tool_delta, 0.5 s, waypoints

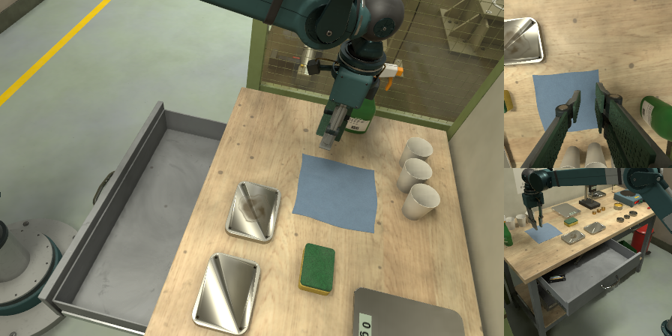R 241 599 597, -3 100 0, 32 1 95, 30. Camera 870, 7 78 63, 100 -9 0

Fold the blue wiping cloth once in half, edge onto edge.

R441532532498497492500
